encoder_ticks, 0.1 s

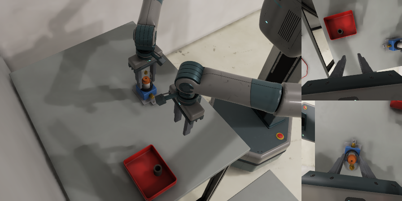R joints 94 18 -93 73 -86 89 137, 712 -80 84, 0 0 -100, 99 15 0, 54. L joints 108 30 -103 75 -74 90 46, 712 213 178, -1 0 -100, 3 -100 0, 48. Torso joints 667. Camera 1019 607 1041, -24 -51 -82, -90 44 0
3118,2249,986,2884,1066,3060,3604,54,3271,2386,878,2905,1202,3074,2570,48,667

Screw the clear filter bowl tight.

3118,2250,986,2885,1067,3061,3608,43,3272,2386,878,2907,1202,3074,2571,48,667
